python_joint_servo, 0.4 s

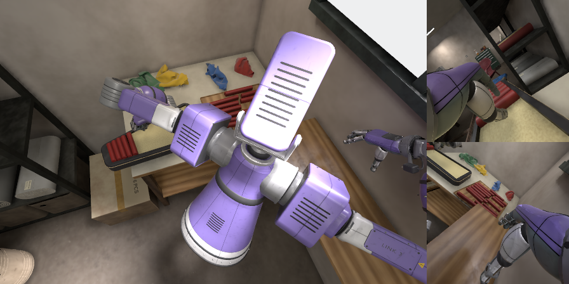R joints 68 93 -15 125 125 -79 -24, 330 -270 372, 0 0 -100, 47 88 0, 96, tips 15 -12 123, 21 106 124, 4 106 125, -13 107 122. L joints 73 114 -102 121 55 -98 164, 28 594 118, -33 23 -92, 74 -54 -40, 18, tips 15 -24 125, 15 -70 125, 7 -43 74, -10 -40 66. Torso joints 454. Base. Camera -229 -63 1006, 41 30 -86, 60 -80 0
right.servo_j([1.192, 1.630, -0.263, 2.173, 2.188, -1.380, -0.412])
right.gripper.move(0.096)
right.move_thumb(0.015, -0.012, 0.123)
right.move_index(0.021, 0.106, 0.124)
right.move_middle(0.004, 0.106, 0.125)
right.move_ring(-0.013, 0.107, 0.122)
left.servo_j([1.283, 1.985, -1.777, 2.106, 0.968, -1.716, 2.857])
left.gripper.move(0.018)
left.move_thumb(0.015, -0.024, 0.125)
left.move_index(0.015, -0.070, 0.125)
left.move_middle(0.007, -0.043, 0.074)
left.move_ring(-0.010, -0.040, 0.066)
torso.move(0.454)
base.move(0.000, 0.000, 0.000)

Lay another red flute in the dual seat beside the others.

right.servo_j([1.194, 1.628, -0.259, 2.172, 2.190, -1.384, -0.410])
left.servo_j([1.325, 1.891, -1.640, 2.127, 0.867, -1.758, 2.692])
left.move_thumb(0.015, -0.023, 0.125)
left.move_index(0.015, -0.069, 0.125)
torso.move(0.453)
